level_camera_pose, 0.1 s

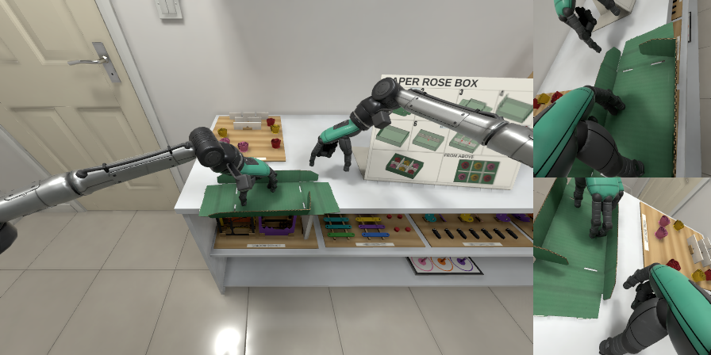R 183 352 443, 5 99 -12, -94 8 34, 57, tips 15 -2 125, 15 96 125, 6 44 74, -10 40 66, -22 39 59. L -25 395 367, -2 100 4, -80 1 -60, 78, tips 15 0 125, 23 -94 125, 6 -93 125, -10 -40 66, -22 -39 59. Base. Head 0 27. Camera 1191, 0 67 74, 100 0 0
R546588361505599488406508534057t500500500i500500500m500500500r500500500l500500500 L494599342498600504420501440078t500500500i500500500m500500500r500500500l500500500 B500500500 E500500

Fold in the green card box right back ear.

R546594361506599487406510534057 L494600341499600504420502441078l500500501 E500499
